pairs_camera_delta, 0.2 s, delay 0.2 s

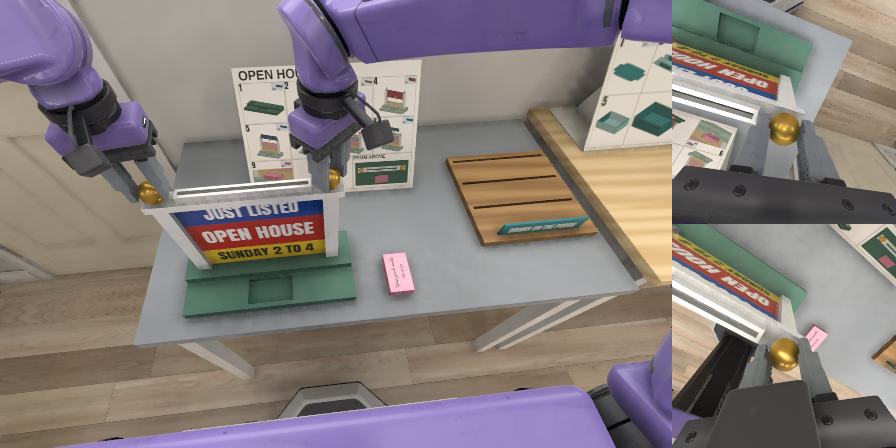R -10 -77 468, 0 56 83, 65 -63 42, 31. L -278 -53 448, -1 56 83, -97 21 -15, 32. Base. Head -6 56. Camera 1383, 0 -56 -83

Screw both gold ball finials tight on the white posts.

R: position x=+0 y=+0 z=+1 rotation rx=+0.0 ry=+1.1 rz=+1.5 grip=-31 | L: position x=+0 y=+0 z=+0 rotation rx=-0.1 ry=+32.7 rz=+48.4 grip=-32
